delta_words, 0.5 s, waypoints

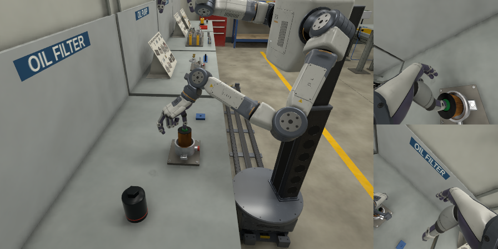R -39 83 938, 0 100 0, -100 0 -9, 96, tips 15 -12 123, 21 106 124, 4 106 125, -13 107 122, -28 104 102. L -55 480 729, 0 100 1, 96 0 30, 72, tips 15 -3 124, 24 -90 125, 6 -90 126, -10 -41 66, -21 -39 59. Base. Camera 618, 0 54 84, 100 1 0

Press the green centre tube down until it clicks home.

R left 2 down 1 near 1 tipaway 0 L left 2 up 11 near 9 tipaway 0 open 2t500500500i500499500m500499500r500501500l500500499 B500500500
